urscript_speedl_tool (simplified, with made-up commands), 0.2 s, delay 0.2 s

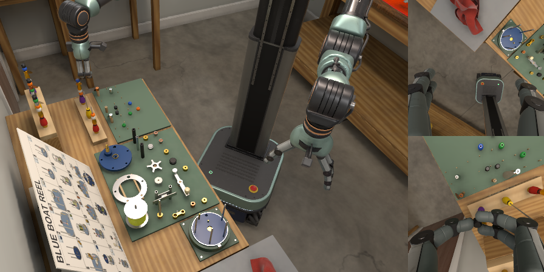R -354 866 1030, 0 100 0, 15 0 -99, 3, tips 0 -12 129, 12 7 130, -12 9 131. L 277 695 518, 0 100 0, -92 0 39, 126, tips 0 75 145, 12 -74 147, -12 -74 147. Base. Camera 1007, 6 75 66, 100 -7 0

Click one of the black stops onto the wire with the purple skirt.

right: speedl(in_tool([-0.027, 0.011, 0.007, 0.00, 0.00, 0.00]), a=5)
right: rq_move(255)
right: set_thumb([0.000, 0.000, 0.000])
right: set_index([0.000, 0.000, 0.000])
right: set_middle([0.000, 0.000, 0.000])
left: speedl(in_tool([0.000, 0.000, 0.000, 0.00, 0.00, 0.00]), a=5)
left: rq_move(0)
left: set_thumb([0.000, 0.000, 0.000])
left: set_index([0.000, 0.000, 0.000])
left: set_middle([0.000, 0.000, 0.000])
set_base([0.000, 0.000, 0.00])
